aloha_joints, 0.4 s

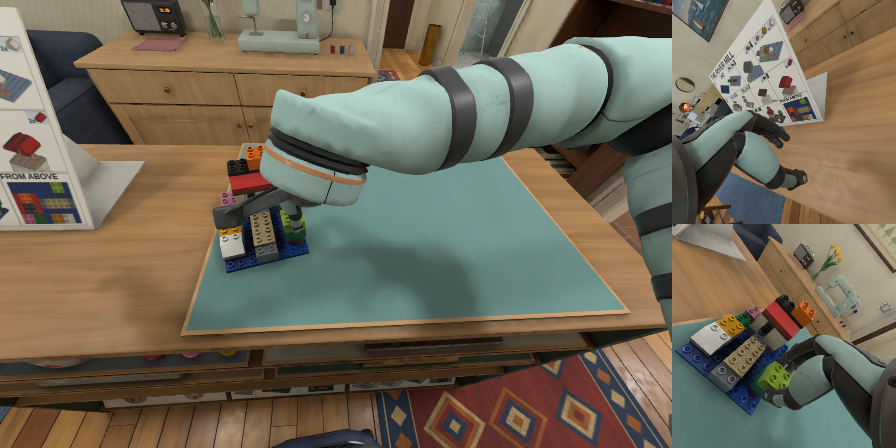R joints 124 49 -81 120 -138 96 -117, 498 5 70, 1 2 -100, 98 18 1, 30, tips 13 18 104, 19 60 105, 3 60 105. L joints 152 104 -103 136 130 -124 139, 438 322 151, 0 0 -100, -77 -64 0, 44, tips 12 -11 104, 18 -67 105, 3 -67 105. Torso joints 107. Base. Head -9 32. Camera 250 -12 347, 63 -13 -77, -14 -99 5
[2.660, 1.813, -1.806, 2.377, 2.266, -2.172, 2.426, 0.55, 0.012, -0.011, 0.104, 0.018, -0.067, 0.105, 0.003, -0.067, 0.105, 2.162, 0.858, -1.412, 2.088, -2.412, 1.676, -2.045, 0.37, 0.013, 0.018, 0.104, 0.019, 0.060, 0.105, 0.003, 0.060, 0.105, 0.107, 0.000, 0.000, 0.000, -0.149, 0.551]

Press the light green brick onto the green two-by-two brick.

[2.660, 1.814, -1.806, 2.379, 2.265, -2.172, 2.426, 0.55, 0.012, -0.011, 0.104, 0.018, -0.068, 0.105, 0.003, -0.067, 0.105, 2.197, 0.868, -1.393, 2.071, -2.369, 1.691, -2.078, 0.59, 0.013, 0.008, 0.104, 0.018, 0.069, 0.105, 0.003, 0.069, 0.105, 0.107, 0.000, 0.000, 0.000, -0.149, 0.551]
